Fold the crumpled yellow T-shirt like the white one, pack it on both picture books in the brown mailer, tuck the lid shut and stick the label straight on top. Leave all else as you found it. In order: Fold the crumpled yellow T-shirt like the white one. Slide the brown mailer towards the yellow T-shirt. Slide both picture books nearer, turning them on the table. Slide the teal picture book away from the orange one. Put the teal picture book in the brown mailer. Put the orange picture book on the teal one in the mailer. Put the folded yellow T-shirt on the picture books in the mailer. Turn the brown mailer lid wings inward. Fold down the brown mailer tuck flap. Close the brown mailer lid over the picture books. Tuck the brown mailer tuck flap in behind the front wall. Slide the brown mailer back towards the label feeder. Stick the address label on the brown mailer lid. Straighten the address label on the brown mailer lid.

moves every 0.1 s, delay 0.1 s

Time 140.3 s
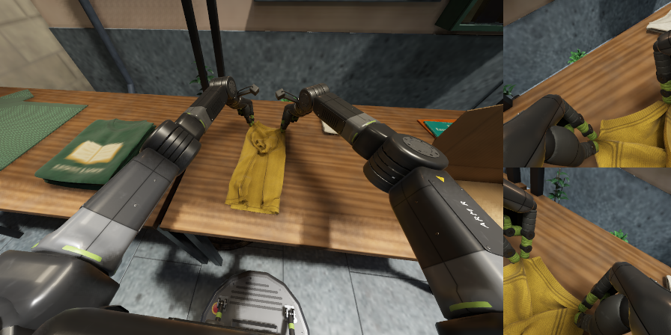C551 R530616398474596496501505600000t515532625i517548624m506545563r490543556l478541551e570565301 L495616407523597488472495404000t516462625i520447626m507455562r490457556l478458551e454565315

L500497498
R500497498500500500500
hold
hold
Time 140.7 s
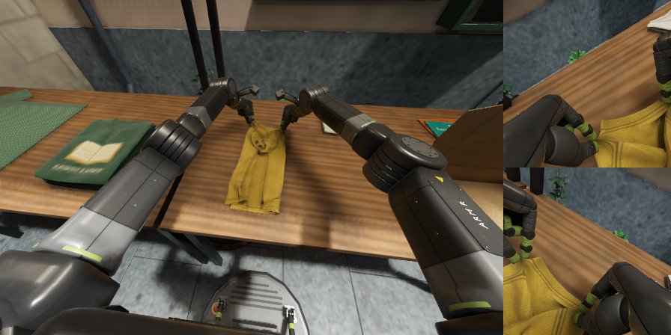C551 R530617398474596495501505600000t515532625i517548624m506545563r490543556l478541551e570565301 L495616406523597488472495404000t516462625i520447626m507455562r490457556l478458551e454565314

R499493495501500500500 L499494494501500500500
R499488491503500500500 L498490489503500499500
R499483484505500500500 L497485482505500498500
R497480478506500500500 L496481476506500498500
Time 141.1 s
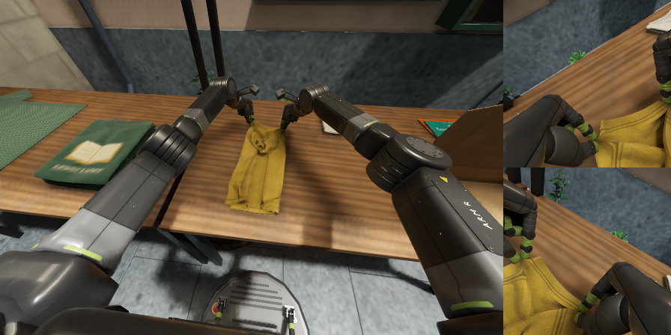C551 R530615396474596496501504600000t515532625i517548624m506545563r490543556l478541551e572564300 L495615405523597490472496404000t516462625i520447626m507455562r490457556l478458551e448570314

R496480474507500500500 L497480472506500498500
R496482473507499500500 L496482470507501498500
R496486471507499500500e530497487 L496486467507501497500e463519487
R495488470507499500500e527497487 L494488466507501497500
